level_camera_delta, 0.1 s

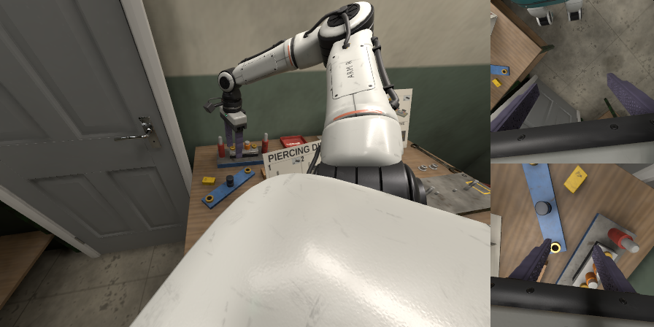R -45 389 546, 0 100 0, -47 -1 88, 77. L -295 24 -11, 0 100 0, -47 0 -88, 128. Base. Head -62 40. Camera 515, 0 65 76, 100 0 0

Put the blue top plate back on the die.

R493512462499481500500 L500500500500500500500 B500500500 E501500
